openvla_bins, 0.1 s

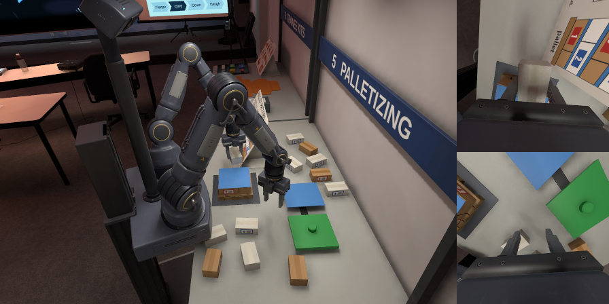R 175 190 1093, 7 82 57, 79 30 -53, 53. L 31 15 1399, 7 82 57, 97 -19 16, 54. Base. Camera 919, -7 -82 -57

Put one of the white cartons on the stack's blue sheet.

128 128 128 128 128 128 122 135 135 113 129 137 132 102 128 128 128
